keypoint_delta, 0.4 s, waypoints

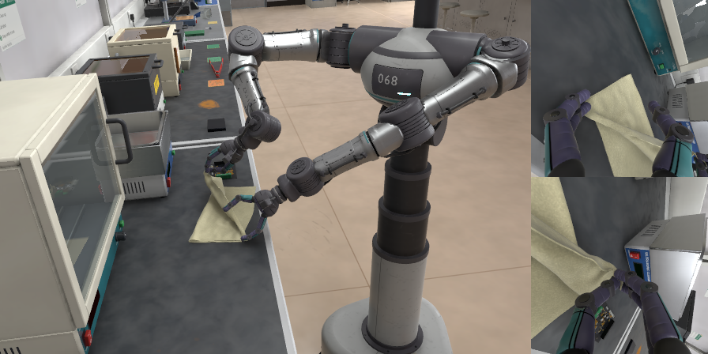R -159 485 978, -77 62 13, -61 -78 10, 0, tips 0 -3 96, 8 0 97, -8 3 97. L -90 531 811, -85 50 -15, -50 -71 50, 60, tips 0 36 96, 8 -35 97, -8 -35 97. Camera 569, -3 47 88, 100 6 0

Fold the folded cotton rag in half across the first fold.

R470494487513513500506508501t500512494i500491496m500491496 L500500500498497502502504498t500500500i500500500m500500500
